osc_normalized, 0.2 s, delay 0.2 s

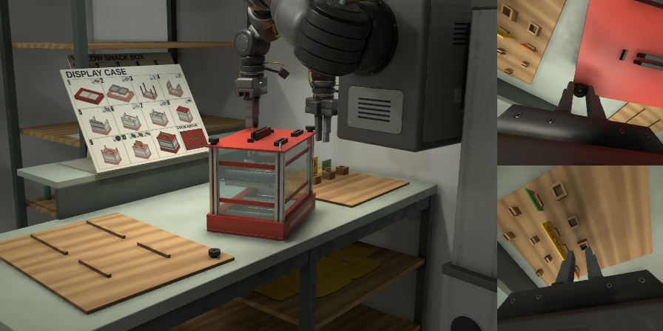R 642 -318 147, 0 0 -100, -100 0 0, 20. L 608 -13 227, 0 0 -100, -49 87 0, 22. Base. Camera -587 957 454, 76 -61 -22, -63 -78 0

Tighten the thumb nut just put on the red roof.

[0.000, 0.000, 0.000, 0.000, 0.000, 0.000, 0.63, 0.000, 0.000, 0.000, 0.000, 0.000, 0.000, 0.37, 0.000, 0.000, 0.000]
